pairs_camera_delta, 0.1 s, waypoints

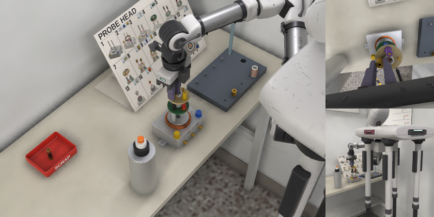R 34 -45 1453, 2 66 75, 56 -63 53, 17. Base. Camera 1258, -1 -65 -76

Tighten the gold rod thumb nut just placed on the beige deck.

position x=-2 y=+0 z=+0 rotation rx=+0.7 ry=+19.9 rz=+23.1 grip=-5 | base forward=+1 left=+0 turn_left=+0.0
